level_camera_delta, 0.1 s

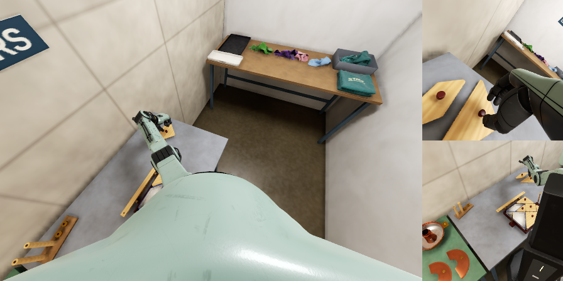R -338 812 629, 1 100 0, 40 0 92, 32, tips 19 31 149, 31 81 150, 8 82 150, -13 49 79. Base. Camera 1707, 0 84 54, 100 0 0

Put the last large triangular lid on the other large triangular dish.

R500513500t500500500m500500500r500499499 B500500500
